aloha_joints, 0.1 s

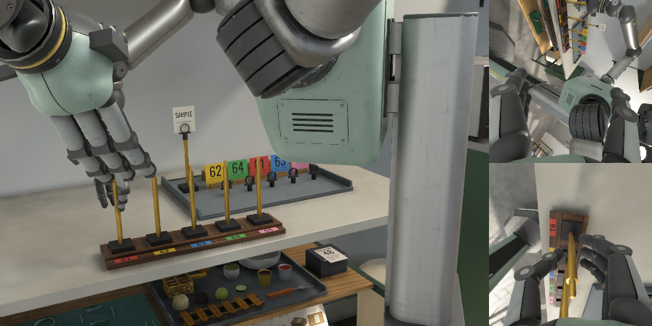R joints 110 17 -131 94 -54 16 -158, 551 -119 140, 0 0 -100, 80 -59 0, 25, tips 0 -20 145, 23 22 146, 0 23 146, -23 22 146. L joints 56 143 -61 129 -41 85 -132, 206 368 450, 11 -88 -47, 24 -44 87, 126, tips 0 76 145, 23 -74 147, 0 -74 147, -23 -74 147. Torso joints 850. Base. Camera -89 827 527, 32 -91 -27, -95 -32 -3
[0.971, 2.489, -1.068, 2.255, -0.707, 1.482, -2.300, 1.00, 0.000, 0.076, 0.145, 0.023, -0.074, 0.147, 0.000, -0.074, 0.147, -0.023, -0.074, 0.147, 1.913, 0.298, -2.290, 1.644, -0.935, 0.282, -2.758, 0.20, 0.000, -0.020, 0.145, 0.023, 0.022, 0.146, 0.000, 0.023, 0.146, -0.023, 0.022, 0.146, 0.850, 0.000, 0.000, 0.000]

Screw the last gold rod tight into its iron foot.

[0.971, 2.489, -1.068, 2.254, -0.707, 1.482, -2.301, 1.00, 0.000, 0.076, 0.145, 0.023, -0.074, 0.147, 0.000, -0.074, 0.147, -0.023, -0.074, 0.147, 1.915, 0.295, -2.292, 1.643, -0.934, 0.286, -2.774, 0.19, 0.000, -0.020, 0.144, 0.023, 0.022, 0.147, 0.000, 0.023, 0.146, -0.023, 0.022, 0.147, 0.850, 0.000, 0.000, 0.000]
